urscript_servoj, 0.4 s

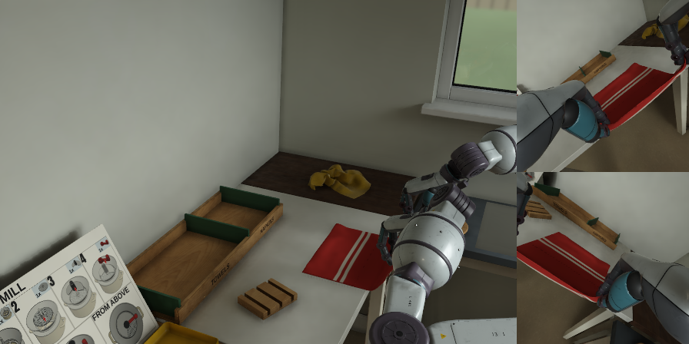R joints -18 109 65 131 68 -65 61, 666 -265 944, 8 1 -100, 99 9 8, 0, tips 19 50 154, 30 63 155, 6 63 155. L joints 120 33 -69 128 53 -102 77, 651 -16 944, 8 -1 -100, -99 11 -8, 0, tips 21 -45 154, 30 -62 155, 5 -62 155. Torso joints 257. Base. Camera 342 1371 1803, 43 -81 -41, -88 -48 1
servoj([-0.3195, 1.9108, 1.1296, 2.2798, 1.1844, -1.1315, 1.0575]) # right
rq_move(255) # right
set_thumb([0.019, 0.050, 0.154]) # right
set_index([0.030, 0.063, 0.155]) # right
set_middle([0.006, 0.063, 0.155]) # right
servoj([2.0882, 0.5704, -1.2022, 2.2363, 0.9182, -1.7807, 1.3495]) # left
rq_move(255) # left
set_thumb([0.021, -0.045, 0.154]) # left
set_index([0.030, -0.062, 0.155]) # left
set_middle([0.005, -0.062, 0.155]) # left
set_torso([0.257])
set_base([0.000, 0.000, 0.0000])

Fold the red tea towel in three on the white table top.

servoj([-0.3114, 2.0293, 1.1315, 2.0987, 1.3283, -1.1179, 0.9607]) # right
set_thumb([0.023, 0.067, 0.148]) # right
set_index([0.029, 0.051, 0.151]) # right
set_middle([0.007, 0.056, 0.152]) # right
servoj([2.1167, 0.5493, -1.1695, 2.0596, 1.0019, -1.7428, 1.2215]) # left
set_thumb([0.023, -0.065, 0.148]) # left
set_index([0.029, -0.050, 0.150]) # left
set_middle([0.006, -0.057, 0.152]) # left
set_torso([0.256])
